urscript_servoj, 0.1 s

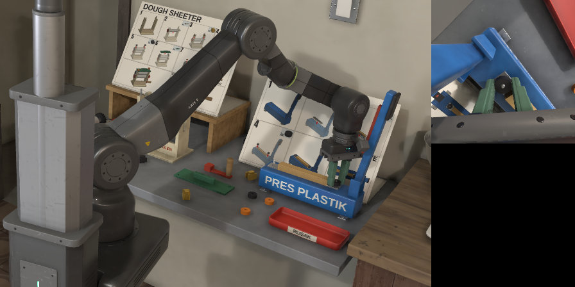R joints 40 60 53 0 67 97, 526 -474 83, 0 0 -100, -68 73 0, 25. Torso joints 461. Base. Camera -1113 -568 866, 88 24 -40, 30 -95 10
servoj([0.6951, 1.0546, 0.9232, 0.0008, 1.1652, 1.6920])
rq_move(196)
set_torso([0.461])
set_base([0.000, 0.000, 0.0000])

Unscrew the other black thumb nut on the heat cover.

servoj([0.6952, 1.0549, 0.9227, 0.0008, 1.1665, 1.6876])
rq_move(233)
set_base([0.000, 0.000, -0.0002])
